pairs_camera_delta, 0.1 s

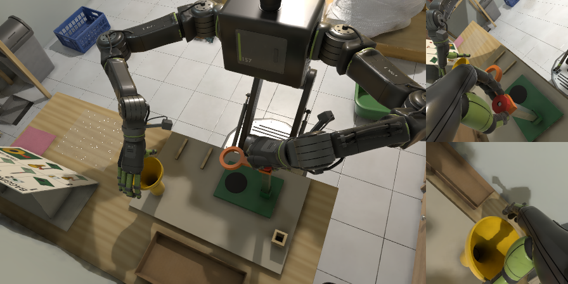R -206 99 909, 13 52 85, -25 84 -48, 96, tips 15 -29 113, 21 122 113, 4 123 114, -13 123 111, -29 119 90. L 141 55 767, 12 51 85, 79 47 -39, 25, tips 16 -25 124, 24 -65 125, 6 -66 125, -10 -43 56, -22 -41 51. Base. Camera 947, -12 -51 -85

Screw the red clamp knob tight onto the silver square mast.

R: position x=-1 y=+0 z=+0 rotation rx=+0.0 ry=+0.1 rz=+0.0 thumb thumb_x=+0 thumb_y=+0 thumb_z=+0 index index_x=+0 index_y=+0 index_z=+0 middle middle_x=+0 middle_y=+0 middle_z=+0 ring ring_x=+0 ring_y=+0 ring_z=+0 little little_x=+0 little_y=+0 little_z=+0 | L: position x=-1 y=-1 z=+1 rotation rx=+1.0 ry=+4.1 rz=+6.5 grip=-15 thumb thumb_x=+0 thumb_y=-16 thumb_z=-4 index index_x=-1 index_y=+10 index_z=-3 middle middle_x=+0 middle_y=+5 middle_z=-1 ring ring_x=+0 ring_y=+0 ring_z=+0 little little_x=+1 little_y=+1 little_z=+0 | base forward=+0 left=+0 turn_left=+0.0
